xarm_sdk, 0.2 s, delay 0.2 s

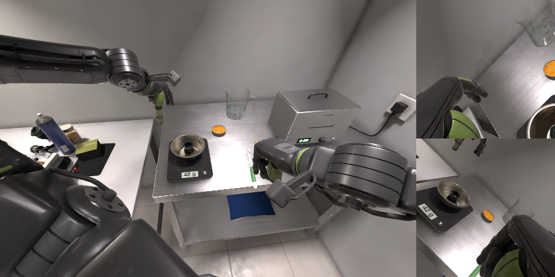R 362 109 1022, 11 19 -98, 49 84 22, 0, tips 21 44 80, 17 48 124, 6 44 74, -10 40 66, -22 38 60. L 375 468 1057, 11 6 -99, -85 -50 -12, 88, tips 15 5 124, 24 -99 125, 6 -98 125, -10 -40 66, -21 -39 60. Camera 87 54 1357, 59 46 -67, 62 -79 0
right.set_servo_cartesian([361.6, 108.6, 1022.5, 167.3, 0.0, 149.7])
right.set_gripper_position(0)
right.move_thumb(20.9, 43.9, 80.3)
right.move_index(17.2, 47.8, 124.5)
right.move_middle(6.0, 43.7, 74.2)
right.move_ring(-9.8, 40.0, 66.0)
right.move_little(-22.3, 38.5, 59.5)
left.set_servo_cartesian([375.4, 468.3, 1057.3, -172.8, -0.4, -59.5])
left.set_gripper_position(783)
left.move_thumb(15.1, 5.1, 124.2)
left.move_index(23.5, -98.5, 125.4)
left.move_middle(6.2, -98.0, 125.5)
left.move_ring(-9.7, -40.3, 65.8)
left.move_little(-21.0, -38.8, 59.5)

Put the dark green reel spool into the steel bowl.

finish()
